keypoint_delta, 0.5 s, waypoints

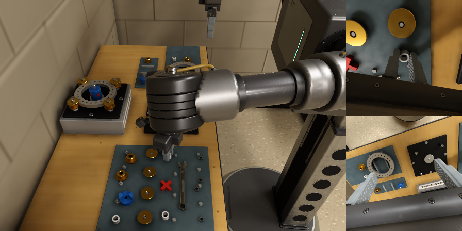R 126 413 890, 0 100 0, -10 0 -100, 110. L -16 711 576, 0 100 0, 43 0 90, 19. Base. Camera 727, 0 68 73, 100 0 0

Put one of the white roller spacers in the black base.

R500500500 L500484501492500483508500518
